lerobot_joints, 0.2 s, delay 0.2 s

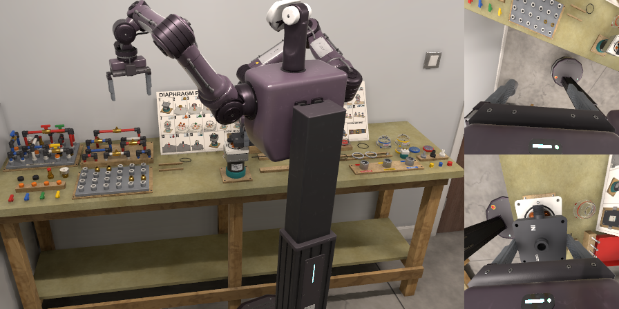R joints 113 8 -124 104 -55 15 -71, 421 -9 184, 0 0 -100, 96 -26 0, 96. L joints 17 146 -11 107 -84 54 96, 314 468 496, 0 0 -100, 0 -100 0, 110. Torso joints 860. Base. Camera -1135 756 1064, 80 -36 -49, -41 -91 0
{"right_j1.pos": 113.3, "right_j2.pos": 7.9, "right_j3.pos": -124.4, "right_j4.pos": 104.1, "right_j5.pos": -54.9, "right_j6.pos": 15.0, "right_j7.pos": -70.8, "right_grip.pos": 87, "left_j1.pos": 16.8, "left_j2.pos": 146.0, "left_j3.pos": -11.2, "left_j4.pos": 107.2, "left_j5.pos": -83.7, "left_j6.pos": 54.3, "left_j7.pos": 95.8, "left_grip.pos": 100, "t1.pos": 860.2, "forward.pos": 0.0, "left.pos": 0.0, "turn_left.pos": 0.0}

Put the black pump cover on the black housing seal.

{"right_j1.pos": 113.1, "right_j2.pos": 7.1, "right_j3.pos": -124.1, "right_j4.pos": 103.2, "right_j5.pos": -55.1, "right_j6.pos": 15.3, "right_j7.pos": -70.5, "right_grip.pos": 78, "left_j1.pos": 16.7, "left_j2.pos": 146.0, "left_j3.pos": -11.2, "left_j4.pos": 107.1, "left_j5.pos": -83.6, "left_j6.pos": 54.3, "left_j7.pos": 95.8, "left_grip.pos": 100, "t1.pos": 860.3, "forward.pos": 0.0, "left.pos": -0.2, "turn_left.pos": 0.0}
